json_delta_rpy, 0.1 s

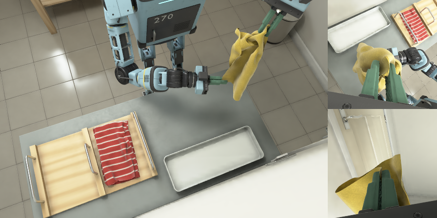R 485 70 283, 37 93 0, -93 37 0, 2. L 486 117 591, 29 -46 -84, -70 -70 14, 11. Base. Camera 827 -370 1205, -32 16 -94, 35 93 4

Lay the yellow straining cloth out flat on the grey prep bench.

{"right": {"position": {"x": -1.0, "y": -3.0, "z": 3.1}, "rotation": {"roll": -1.0, "pitch": 0.0, "yaw": -0.1}, "grip": 0.00}, "left": {"position": {"x": 0.0, "y": 3.2, "z": -1.3}, "rotation": {"roll": 0.0, "pitch": 0.5, "yaw": 0.5}, "grip": 0.07}}
